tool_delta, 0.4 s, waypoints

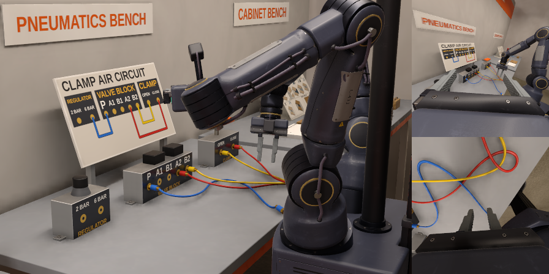R 186 472 1725, -10 95 -28, 98 5 -17, 31. L -16 186 1187, -8 7 99, 100 -5 8, 110. Base. Camera 587, 0 23 97, 100 0 0

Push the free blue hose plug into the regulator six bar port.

R415526532482501451500 L500500500 B500500500
